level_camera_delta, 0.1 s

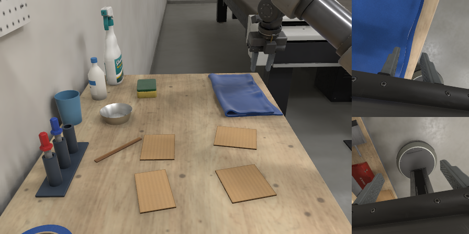R 695 262 809, 0 100 0, 100 0 -1, 110. L 276 363 1015, -3 97 26, 100 1 7, 40. Camera 445, -1 47 88, 100 2 0

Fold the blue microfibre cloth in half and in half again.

R500500500 L494506437489500500500
